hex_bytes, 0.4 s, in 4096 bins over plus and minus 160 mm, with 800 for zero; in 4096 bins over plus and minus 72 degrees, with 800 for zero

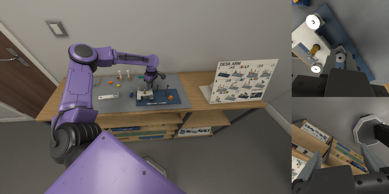R 468 313 21, 0 100 0, -64 0 -77, 94. L 34 524 514, 0 100 0, 65 0 76, 23. Base. Head 34 52. Camera 615, 0 78 62, 100 0 0

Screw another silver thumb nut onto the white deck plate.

8008008008008008000007FB7F38648008008C0FC8800800800800800
